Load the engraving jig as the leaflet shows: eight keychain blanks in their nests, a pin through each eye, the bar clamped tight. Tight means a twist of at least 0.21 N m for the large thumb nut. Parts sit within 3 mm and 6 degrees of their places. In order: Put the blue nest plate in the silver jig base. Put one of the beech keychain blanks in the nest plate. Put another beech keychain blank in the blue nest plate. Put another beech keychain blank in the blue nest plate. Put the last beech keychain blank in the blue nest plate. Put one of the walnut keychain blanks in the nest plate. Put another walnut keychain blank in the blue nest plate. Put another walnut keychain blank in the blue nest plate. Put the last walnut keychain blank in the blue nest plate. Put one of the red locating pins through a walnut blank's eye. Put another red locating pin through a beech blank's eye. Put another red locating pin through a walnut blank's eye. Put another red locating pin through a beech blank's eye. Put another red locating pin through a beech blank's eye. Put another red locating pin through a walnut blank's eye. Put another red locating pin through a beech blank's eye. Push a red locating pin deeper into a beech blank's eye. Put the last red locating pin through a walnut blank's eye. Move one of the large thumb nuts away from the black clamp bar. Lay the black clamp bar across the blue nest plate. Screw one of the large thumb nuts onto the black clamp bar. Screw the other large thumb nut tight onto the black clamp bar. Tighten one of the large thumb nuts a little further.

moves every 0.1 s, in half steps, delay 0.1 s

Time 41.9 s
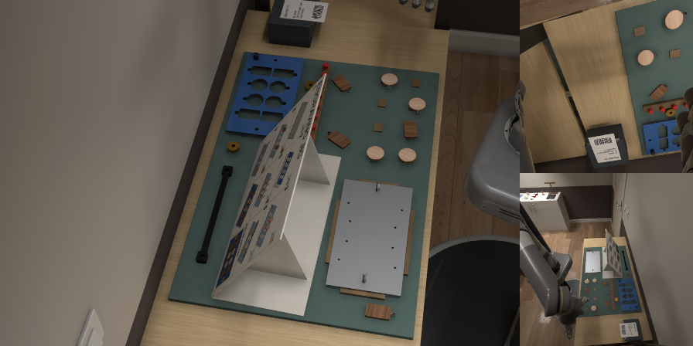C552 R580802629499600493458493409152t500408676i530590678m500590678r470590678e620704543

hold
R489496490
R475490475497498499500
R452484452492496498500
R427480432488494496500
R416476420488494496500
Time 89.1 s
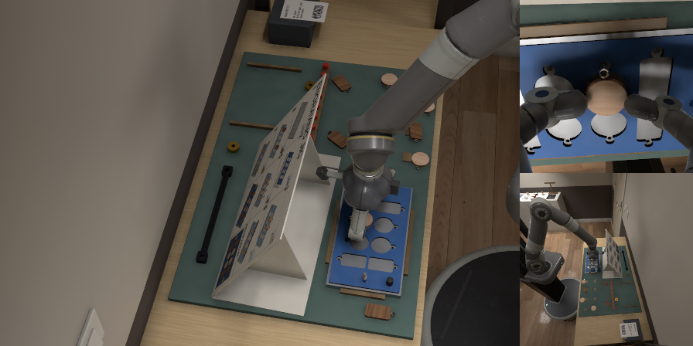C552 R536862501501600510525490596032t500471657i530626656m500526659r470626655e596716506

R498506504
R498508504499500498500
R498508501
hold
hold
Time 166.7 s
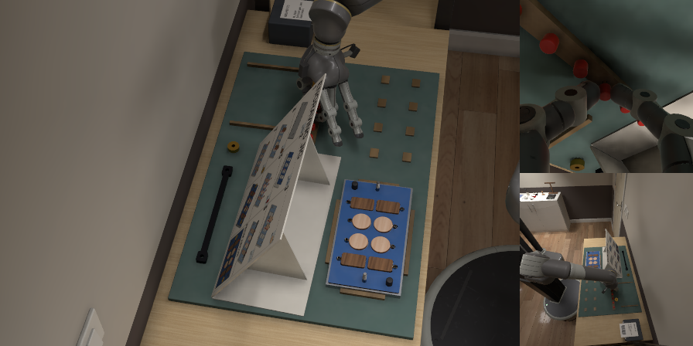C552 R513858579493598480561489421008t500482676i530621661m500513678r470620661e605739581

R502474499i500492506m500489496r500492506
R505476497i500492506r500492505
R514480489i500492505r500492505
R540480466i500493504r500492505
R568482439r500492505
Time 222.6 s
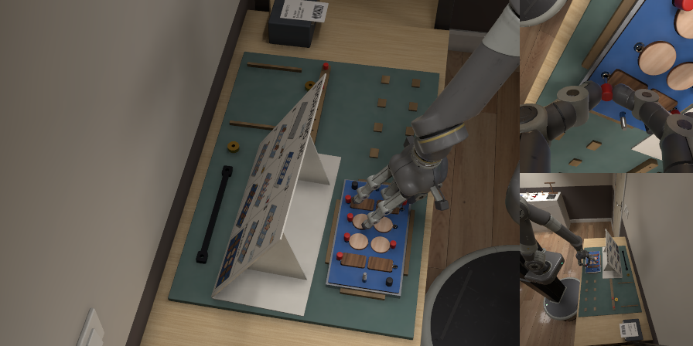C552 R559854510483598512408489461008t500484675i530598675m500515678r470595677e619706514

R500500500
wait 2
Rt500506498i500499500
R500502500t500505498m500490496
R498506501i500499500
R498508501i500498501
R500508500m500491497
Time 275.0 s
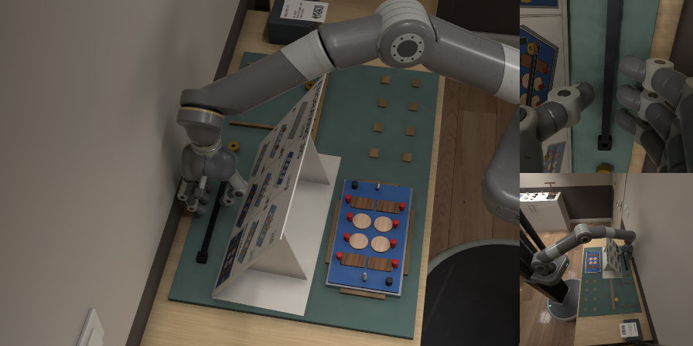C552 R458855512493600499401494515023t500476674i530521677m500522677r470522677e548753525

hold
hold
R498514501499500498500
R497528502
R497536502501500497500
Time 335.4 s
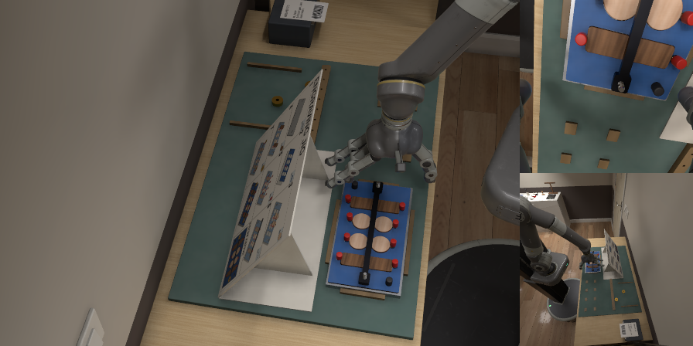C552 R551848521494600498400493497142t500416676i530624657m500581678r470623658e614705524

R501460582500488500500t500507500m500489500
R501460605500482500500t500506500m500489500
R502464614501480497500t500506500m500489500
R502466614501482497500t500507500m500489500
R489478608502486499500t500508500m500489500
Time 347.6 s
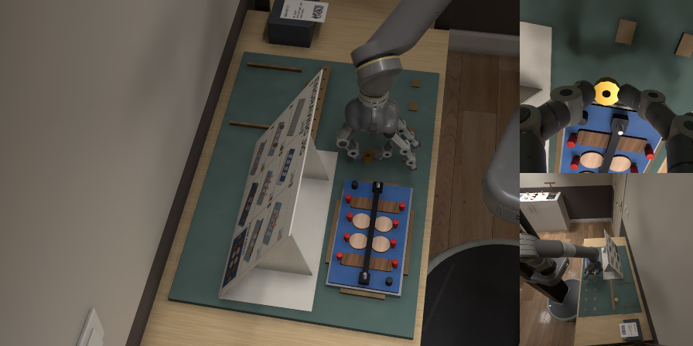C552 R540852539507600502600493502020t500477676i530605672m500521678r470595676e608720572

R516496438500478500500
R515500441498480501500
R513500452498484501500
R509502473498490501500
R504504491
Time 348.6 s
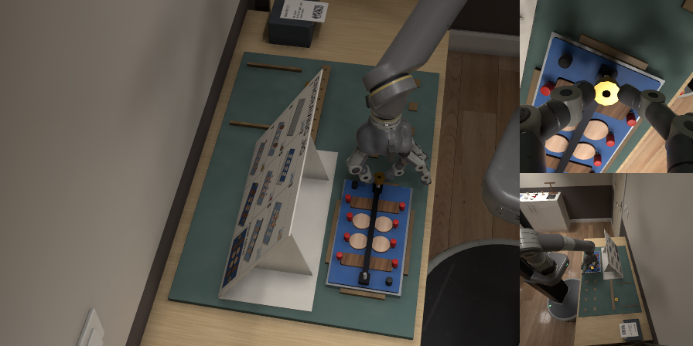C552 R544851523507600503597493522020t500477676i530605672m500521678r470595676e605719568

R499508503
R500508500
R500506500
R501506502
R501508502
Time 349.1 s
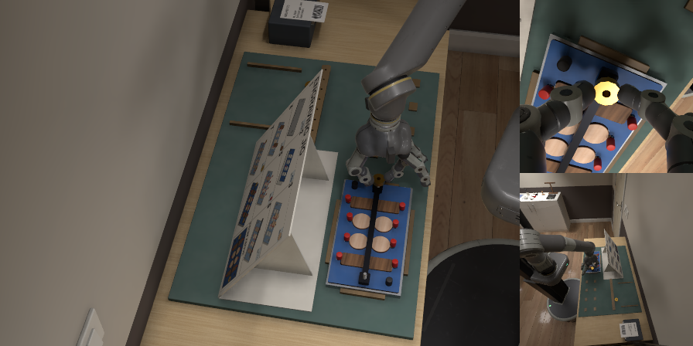C552 R544853523507600503597493522020t500477676i530605672m500521678r470595676e604720568

R500508500
R500506500
R500506500
hold
R500502500
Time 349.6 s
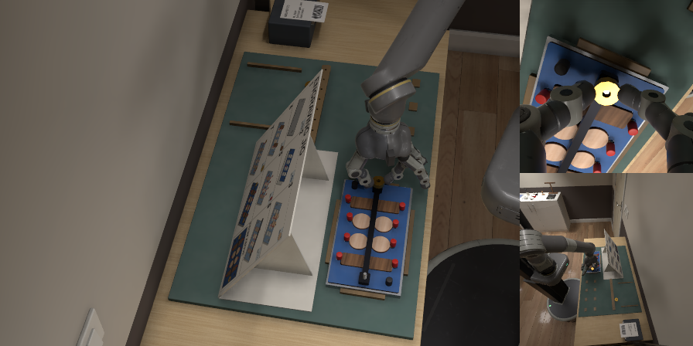C552 R544855523507600503597493522020t500477676i530605672m500521678r470595676e603720568

R500500500
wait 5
R500500500501512497500
R499500498502528492500
R499500498500550493500
R500500500499572498500m500487496
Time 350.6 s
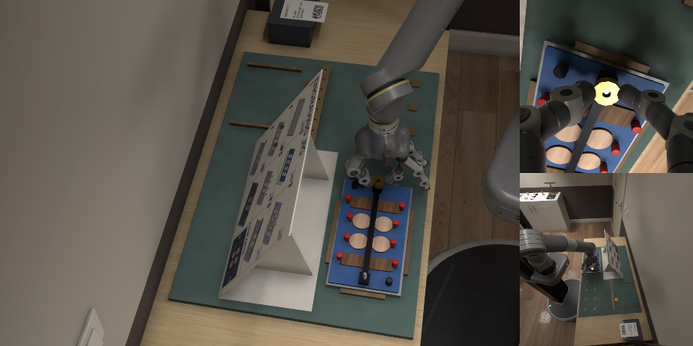C552 R544855523510600503599490512020t500477676i530605672m500521678r470595676e601720567

R500500500500590500500
R500500500500600500500
R502500499500606500500
R502500499500606500500
R502500499499606498500
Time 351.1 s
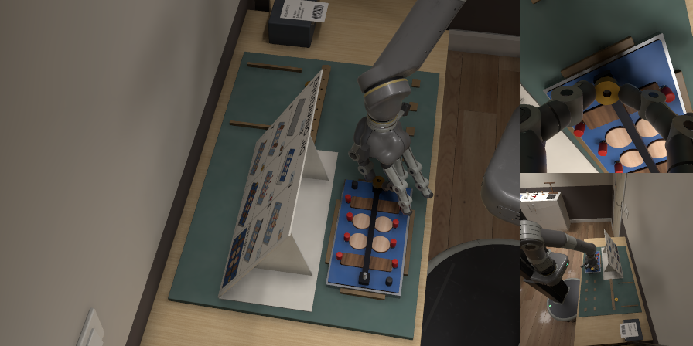C552 R544855525509599494572490432020t500478676i530605672m500521678r470595676e603716559

R502502499500606500500
R501502497500606500500
R502500496500606500500
R501502497500604500500
R501502497498600501500
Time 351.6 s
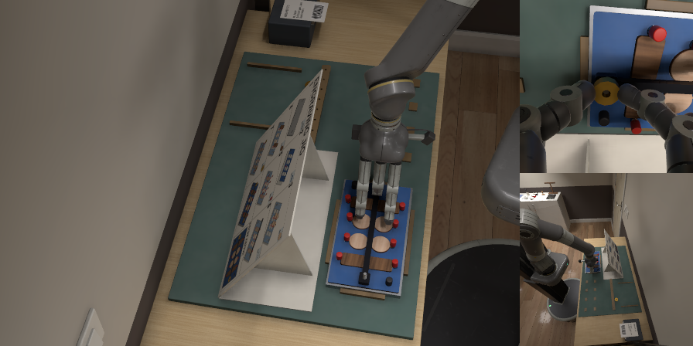C552 R546855525499599490478490403020t500477676i530605672m500521678r470595676e605710546

R501502497498598501500
R501502497500596500500
R501502497500582500500
R501502497500564500500
R499502498500538500500
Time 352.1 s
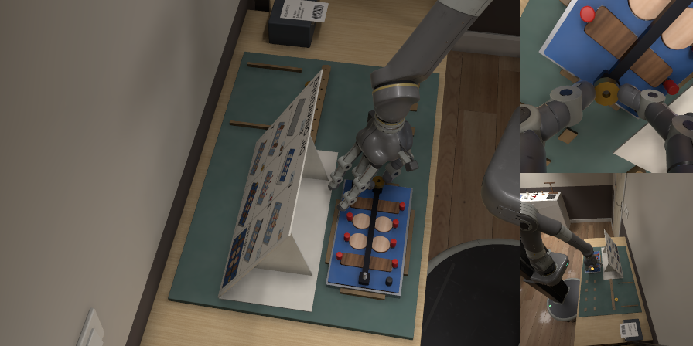C552 R547855524491599494409489459020t500477676i530605672m500521678r470595676e606708537

R499502498500514500500
hold
hold
R500500500500500500500
hold
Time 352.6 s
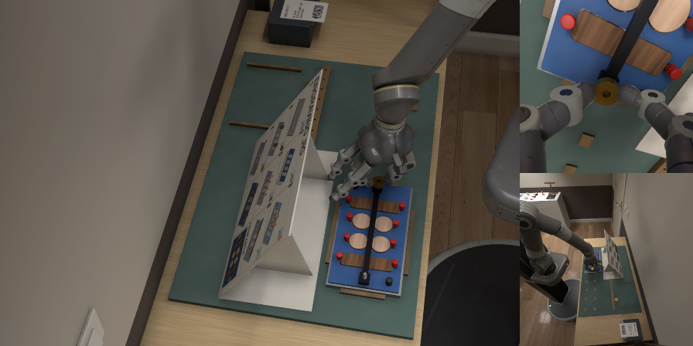C552 R547855524490599496403489476020t500477676i530605672m500521678r470595676e606708535

hold
hold
R500500500
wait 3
R499500498499496498500t500508497m500489496
R496502498500486496500t500503499i500501499m500495499
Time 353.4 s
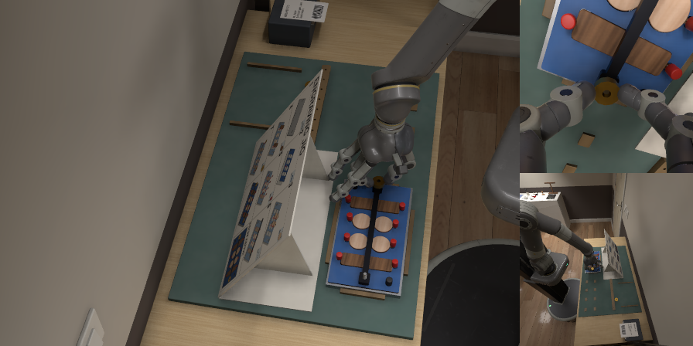C552 R547855524490599496403490476021t500477676i530605672m500521678r470595676e606708535

R496502498501458497500t500499500i500501500m500501500
R499500498500430500500t500498500i500501500m500502500
R500500500500410500500t500498500m500504500
R498502501500398500500t500497500m500504500
R497502499500396500500t500495500i500508495m500505500r500512494
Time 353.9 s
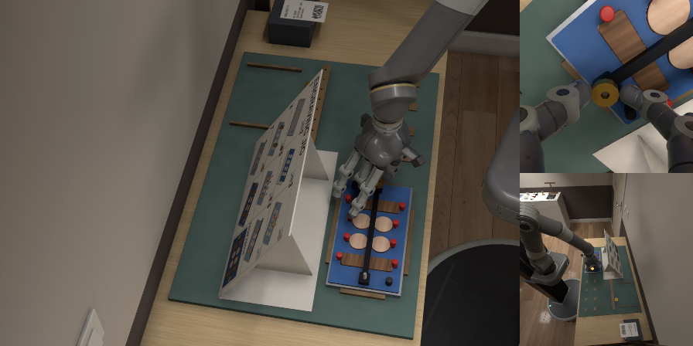C552 R546855524496600492433491426027t500473676i530605672m500524678r470595676e605709539

R499500498500396500500i500507495r500517491
R502500499500394500500i500513490r500517490
R501500502500392500500t500499500i500509494r500516489e498512543
R501500502500392500500i500508494r500513490
R501500502500392500500i500511491r500510492
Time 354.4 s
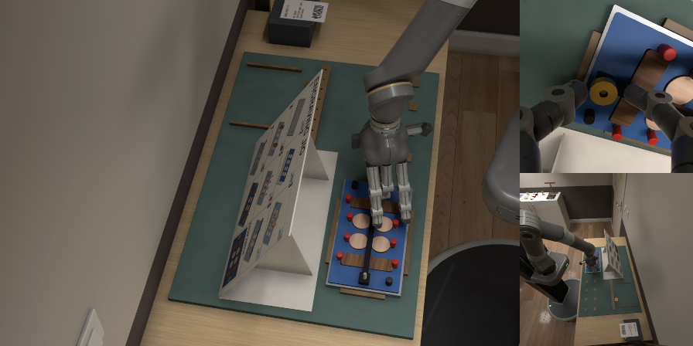C552 R545855524504600492530491405036t500469676i530615666m500528679r470617663e604712549

R503500501500390500500
R501500502500390500500i500506494
R501500502500392500500
R500500500500394500500i500502498r500501499
R500500500500412500500i500503497
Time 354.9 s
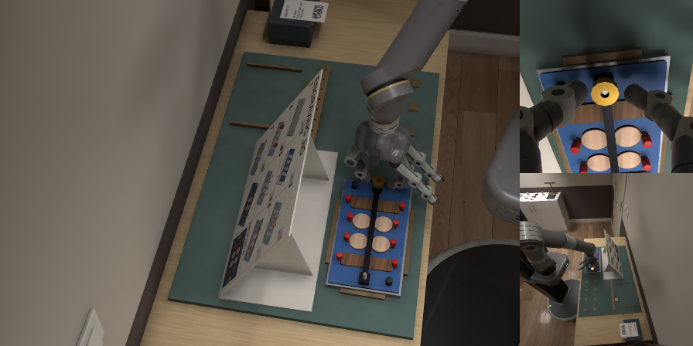C552 R544855524509600500598491480036t500469676i530621661m500528679r470624657e603717561

R498500501500436500500i500503497
R500500500500464500500i500505496
Ri500503497
hold
Ri500505496
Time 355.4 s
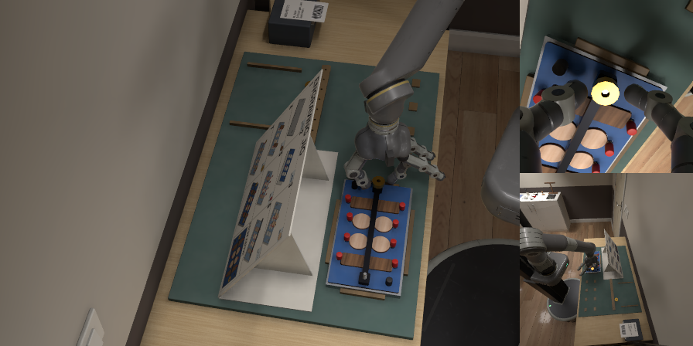C552 R544855523508600503597491522036t500469676i530621661m500528679r470624657e602720566

Rt500504500i500505496m500496500
R500502500500502500500t500506500m500494500
R500502500500508500500t500506500m500494500
R500500500500534500500t500506500m500494500
R502498499500564500500t500501500m500494500
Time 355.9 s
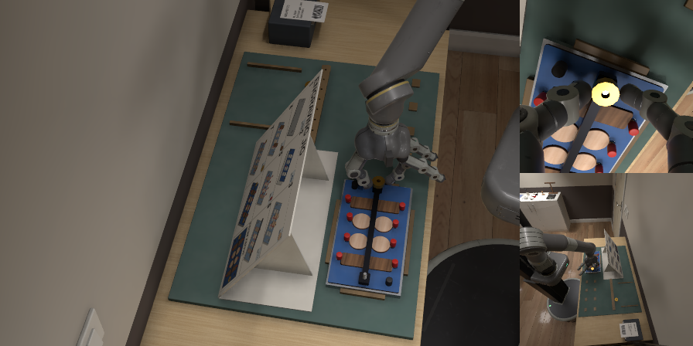C552 R544855523509600503598491515025t500474676i530624657m500523679r470624657e602720566

R502500499500588500500t500503499m500497499
R500500500500602500500t500506498i500498502m500493497r500497503
R500500500500608500500t500510496i500494505m500489495r500494505
R501500502500608500500i500492506m500487495r500493506
R501498502500608500500t500510497i500492506r500492506
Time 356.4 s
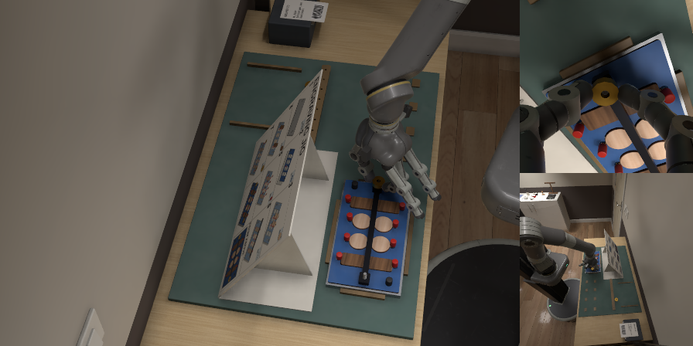C552 R545855524508600495572491431022t500475676i530621660m500521678r470621660e603715557

R502498499500610500500i500492506r500492506
R502498499500610500500i500492505r500492506
R500498500500608500500i500492505r500492505
R500498500500606500500i500492505r500492505
R500498500500604500500i500492505r500492505
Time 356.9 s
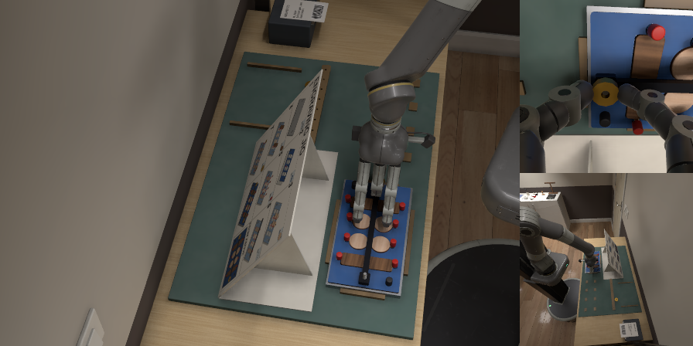C552 R546855525499600491474491404022t500476676i530608669m500521678r470609669e604710545

R500498500500602500500i500492505r500492505
R500498500500600500500i500492504r500492504
R500498500498588501500
R500498500498568501500i500496502r500495502
R500498500500544500500
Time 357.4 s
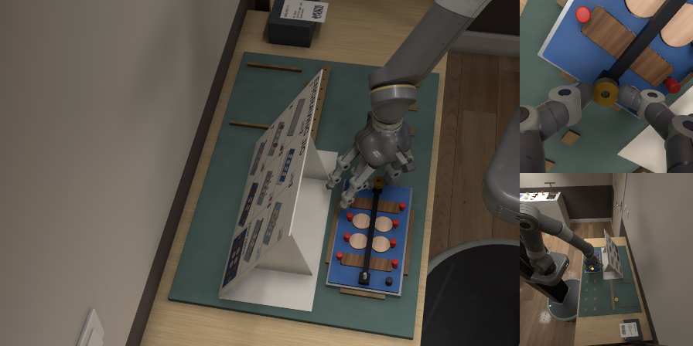C552 R546855524492600495408491462022t500476676i530597675m500521678r470597675e605709537

R500498500500518500500
R500498500500504500500i500498501r500498501
hold
hold
R499498498500494500500t500505499m500494498r500501500
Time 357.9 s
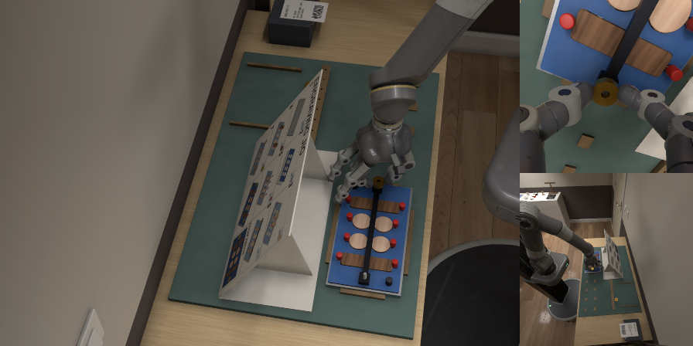C552 R547855524492600496403491476022t500476676i530595676m500521678r470595676e605708535

R501498497500486500500t500501500i500501500m500500501
R502498499500460500500t500499500m500502500
R500498500500432500500t500497500m500503500e500502523
R500500500500412500500t500496499m500504499
R500500500500400500500t500494500i500508496m500506500r500508496
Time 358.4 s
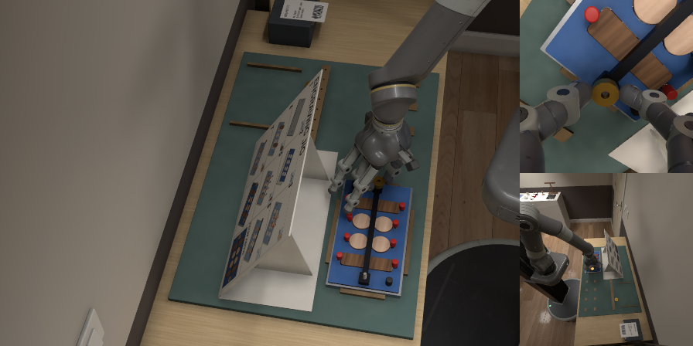C552 R546855524494600493420491440026t500473676i530596676m500523678r470596676e605709538

R500500500500396500500t500496500i500518489r500516491
R500500500500396500500t500498500i500519488r500521487
R500500500500396500500i500518487m500501500r500518487
R500500500500392500500i500512490r500512490
R500500500500390500500i500508493r500507494
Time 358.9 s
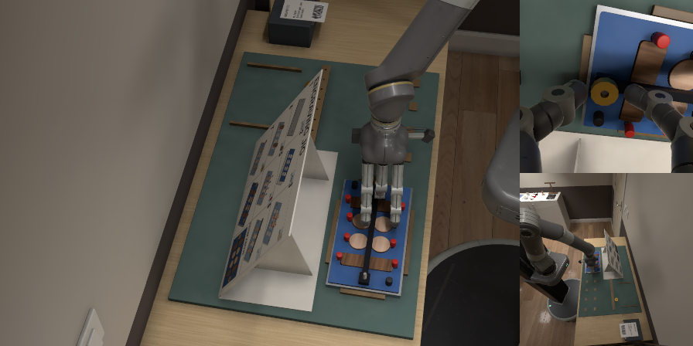C552 R545855525503600491509491401035t500469676i530618663m500528678r470618662e604711547

R500500500500392500500r500505496
R500500500500392500500i500503498e493520546
R500500500500392500500
R500500500500392500500
R500500500500394500500
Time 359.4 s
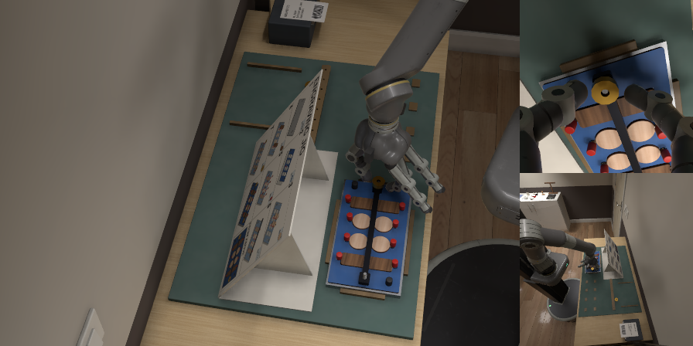C552 R544855524509600498591491460036t500469676i530625656m500528678r470625657e603716559

R500500500500412500500
R501500502500436500500
R500500500500464500500
R499500498501488502500
hold
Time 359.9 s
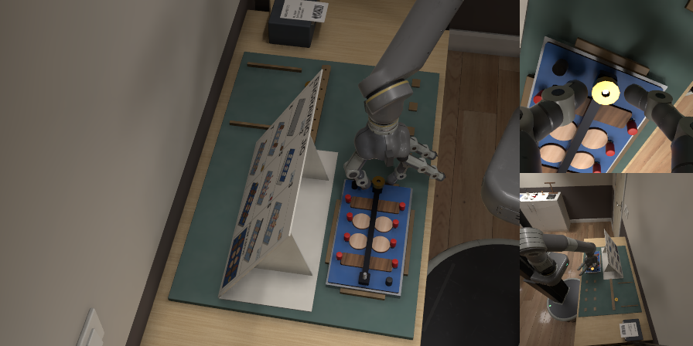C552 R544855523509600503597491522036t500469676i530625657m500528678r470625657e601720567

hold
R501500502499504498500t500506500m500494500
R501500502499512498500
R500500500500540500500t500506500m500494500
R501500497500570500500t500506500m500494500
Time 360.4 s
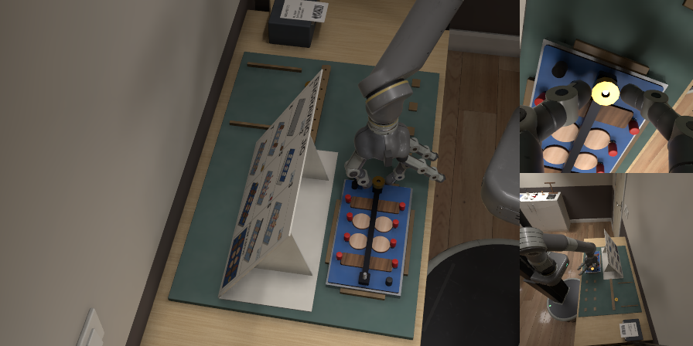C552 R544855523509600503599491513027t500474676i530625657m500523678r470625657e602720566

R502500499500592500500t500502499m500498499
R501500502500604500500t500504498i500498501m500494497r500498502
R501500502500608500500t500507497i500495505m500490496r500493506
R500500500500608500500t500509497i500493506m500488496
R500500500500610500500i500492506r500492506
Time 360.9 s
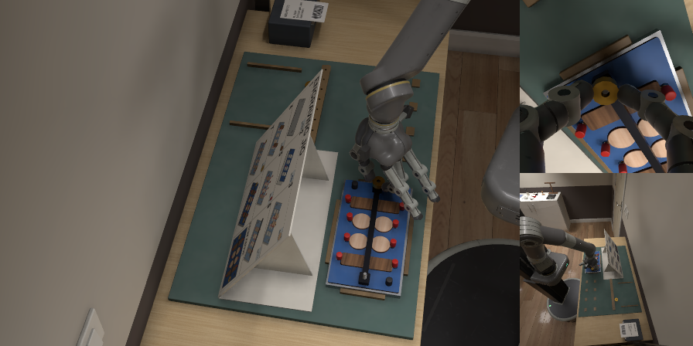C552 R544855524508600495576491436022t500475676i530622659m500521677r470623659e603715557

R500500500500610500500i500492506r500492506
R502500499500608500500i500492506r500492506
R502500499500608500500i500492505r500492505
R502500499500606500500i500492505r500492505
R502500499500604500500i500492505r500492505
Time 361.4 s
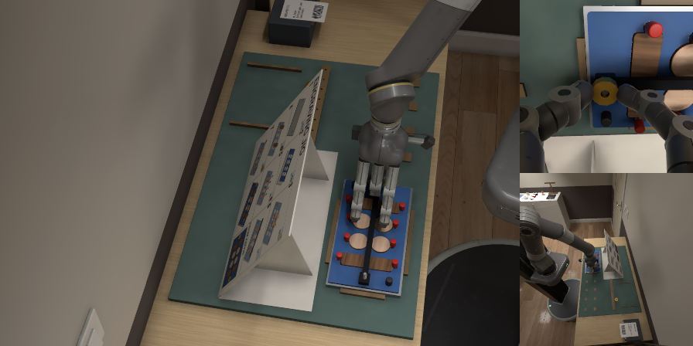C552 R546855525499600491470491405021t500476676i530608669m500520677r470608669e604710545

R502500499500602500500i500492505r500492505
R502498499500600500500
R503498498500584500500
R502500496498564501500
R501500497500538500500
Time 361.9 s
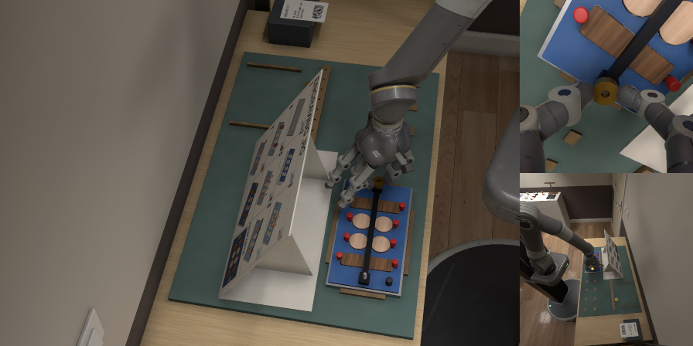C552 R546855524492600495409491459021t500476676i530600675m500520678r470600675e605708536

R501498497499514498500
hold
R501500497500498500500
hold
R500500500500500500500
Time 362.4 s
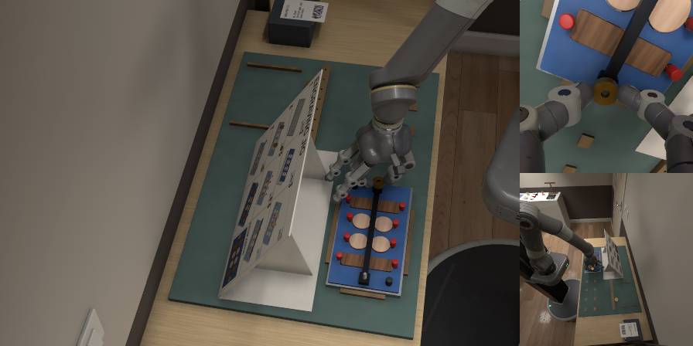C552 R547855524491600496403491476021t500476676i530600675m500520678r470600675e605708535

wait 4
R500500500500500500500
hold
hold
hold
R502500499500494500500t500505498m500494498
R501500497500484500500t500501500m500499500
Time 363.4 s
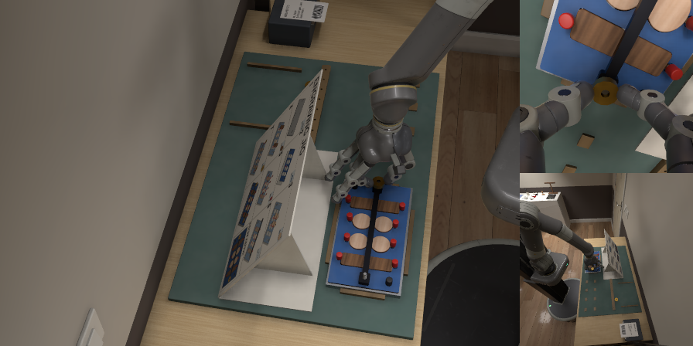C552 R546855524491600496403491477021t500476676i530600675m500520678r470600675e605708535

R501500497500458500500t500499500m500501500
R501500497500432500500t500497500m500502500
R500500500500414500500t500496500m500503500
R499500503500404500500t500495500i500505497m500505500r500505497
R501500502500400500500t500496500i500514491m500505500r500514491
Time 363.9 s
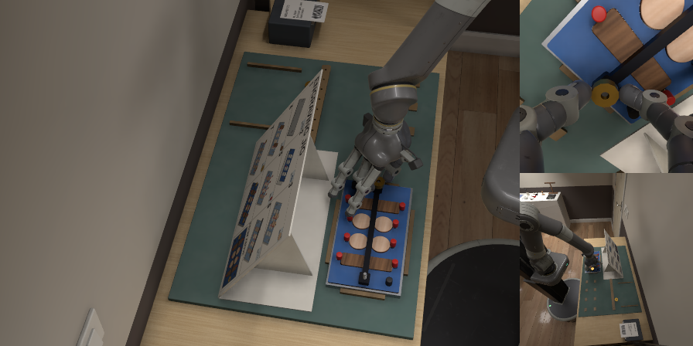C552 R546855524494600492426491433027t500473676i530600675m500523678r470600675e605709538

R500498500500398500500t500498500i500519487r500519487
R500498500500394500500
R500500500500392500500i500512491r500512491
R500500500500392500500i500507494r500507494
R500500500500392500500i500504496e494516544
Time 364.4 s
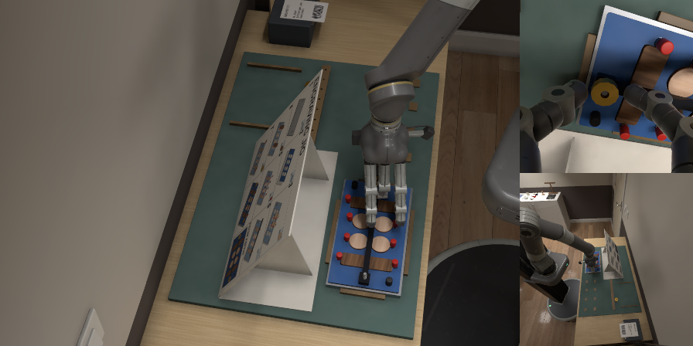C552 R545855525503600491518491402035t500469676i530620661m500528678r470620661e604711547

R500500500500392500500i500501499r500501499
R500500500500392500500r500505496
R500500500500392500500i500503497r500505496
R500500500501392502500i500504496
R500500500501408502500i500504496
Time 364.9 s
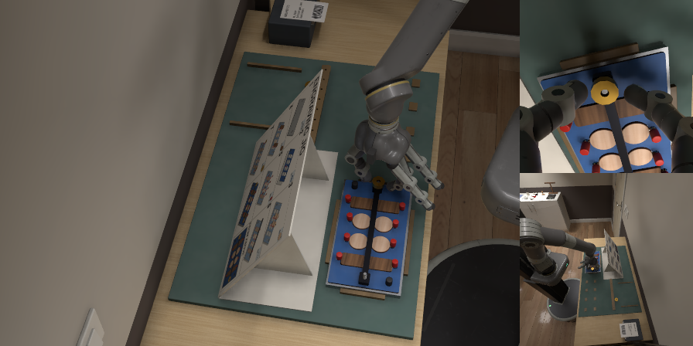C552 R544855524510600498594490468035t500469676i530621660m500528678r470624657e602716559

R502500499500434500500i500503497
R502500499500462500500
R500500500500486500500
Ri500503497
Ri500503497
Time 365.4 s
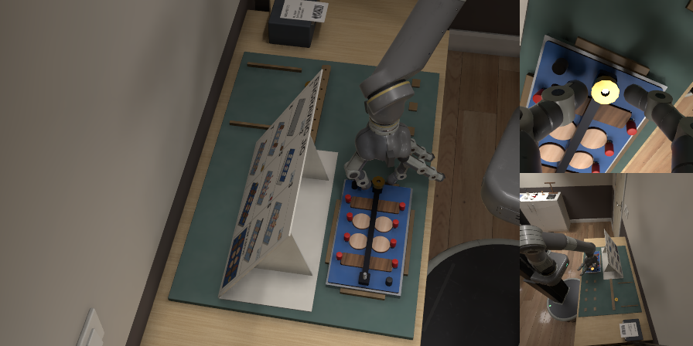C552 R545855523508600503597491522035t500469676i530619662m500528678r470623658e602719565

Rt500502500i500506495m500498500
R500500500500504500500t500505500i500507494m500495500
R500500500500508500500t500505500
R500500500500530500500t500505500m500495500
R500500500500562500500t500505500m500495500
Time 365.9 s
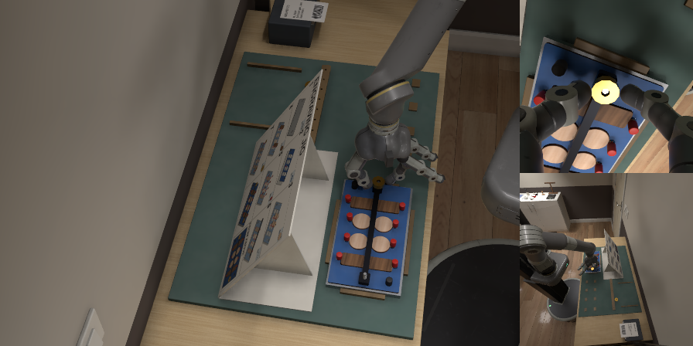C552 R544855523509600503598491516027t500473676i530624658m500524678r470623658e602718564

R500500500500586500500t500501500m500495500
R501500502500600500500t500502499m500497499r500501499
R501500502500608500500t500506498i500498502m500493497r500499501
R501500502500610500500t500509497i500493506m500489496r500495504
R503500501500610500500t500510497i500490508m500488496r500491507
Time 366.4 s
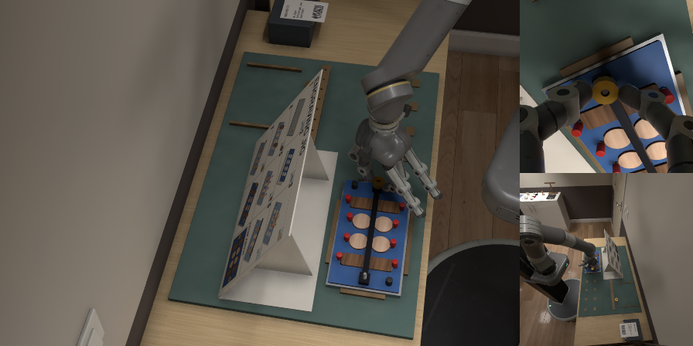C552 R544855524507600495573491432024t500474676i530624658m500521678r470622659e603714555

R503500501499608498500i500491507r500492507
R503500501499608498500i500492506r500492506
R503500501500610500500i500492505r500492506
R503500498500608500500i500492505m500488496r500495503
R503500498500604500500i500492505r500499500
